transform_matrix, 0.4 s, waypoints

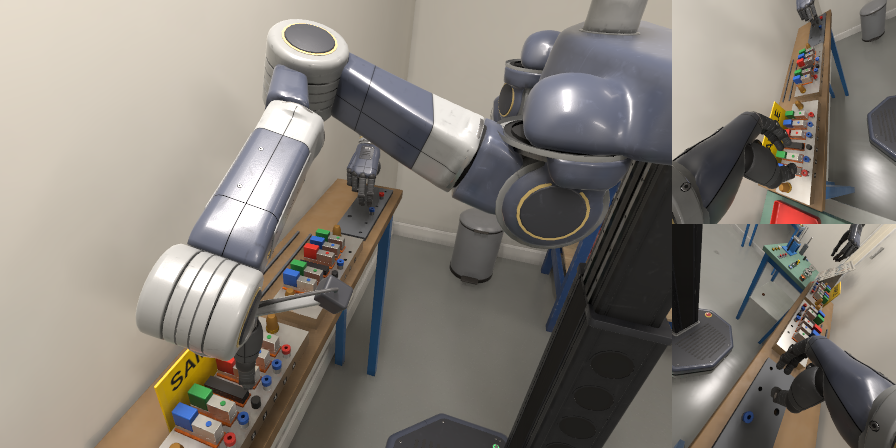R 412 -256 83, 0 0 -100, -9 100 0, 27, tips 15 26 124, 24 68 126, 6 68 125, -10 40 66, -22 39 59. L 368 394 179, 0 0 -100, -57 82 0, 27, tips 15 -26 124, 24 -67 125, 6 -67 125, -10 -40 66, -21 -39 59. Base. Camera 156 661 581, 30 -80 -52, -93 -36 2
right matrix: -0.996 -0.088 0.003 0.412 -0.088 0.996 -0.004 -0.256 -0.002 -0.005 -1.000 0.083; gripper: 0.027; thumb: 0.015 0.026 0.124; index: 0.024 0.068 0.126; middle: 0.006 0.068 0.125; ring: -0.010 0.040 0.066; little: -0.022 0.039 0.059
left matrix: -0.819 -0.574 -0.002 0.368 -0.574 0.819 -0.003 0.394 0.003 -0.001 -1.000 0.179; gripper: 0.027; thumb: 0.015 -0.026 0.124; index: 0.024 -0.067 0.125; middle: 0.006 -0.067 0.125; ring: -0.010 -0.040 0.066; little: -0.021 -0.039 0.059
base: 0.000 0.000 0.000

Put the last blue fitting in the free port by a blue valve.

right matrix: -0.997 -0.081 0.001 0.414 -0.081 0.997 -0.001 -0.318 0.000 -0.001 -1.000 0.053; thumb: 0.015 0.026 0.125; little: -0.021 0.039 0.059
left matrix: -0.819 -0.574 -0.002 0.368 -0.574 0.819 -0.002 0.394 0.003 -0.001 -1.000 0.179; gripper: 0.028; ring: -0.010 -0.040 0.065
